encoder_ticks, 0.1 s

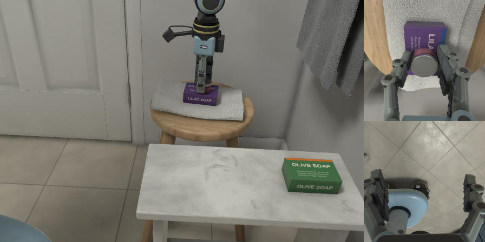R joints 52 0 39 0 -87 0, 628 -243 677, -1 0 -100, 0 -100 0, 104. L joints -23 53 45 87 -45 -15, 82 714 515, 0 0 -100, -62 79 0, 38. Torso joints 359. Camera 645 97 955, -60 58 -56, 68 73 4
2643,2050,2492,2050,1057,2046,104,1781,2656,2561,3034,1536,1879,38,359

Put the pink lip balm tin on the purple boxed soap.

2643,2050,2492,2050,1056,2046,104,1780,2656,2562,3034,1536,1881,62,359
